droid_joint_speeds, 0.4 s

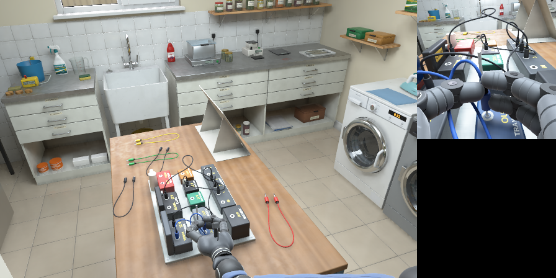R joints 27 -11 30 75 71 8 87, 713 -666 94, -9 -97 -20, -99 12 -12, 0, tips 0 -14 159, 15 3 161, -15 14 162. Torso joints 948. Base. Camera 970 71 871, -31 -81 -50, -92 38 -3

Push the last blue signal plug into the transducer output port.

[0.01, 0.01, 0.00, -0.04, 0.01, 0.02, -0.02, 1.00, 0.000, 0.000, 0.000, 0.000, 0.000, 0.000, 0.000, 0.000, 0.000, 0.000, 0.000, 0.000, 0.000]
